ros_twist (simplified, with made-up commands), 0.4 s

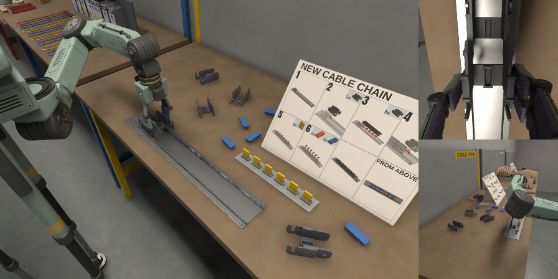R 520 -114 88, 0 0 -100, 100 0 0, 57. Base. Camera 187 -777 643, 47 57 -67, 75 -66 -4

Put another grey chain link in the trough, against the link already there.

twist: {linear: {x: 0.000, y: -0.017, z: -0.035}, angular: {x: 0.00, y: 0.00, z: 0.00}}
gripper: {position: 0.048}
cmd_vel: {linear: {x: 0.000, y: 0.000}, angular: {z: 0.000}}
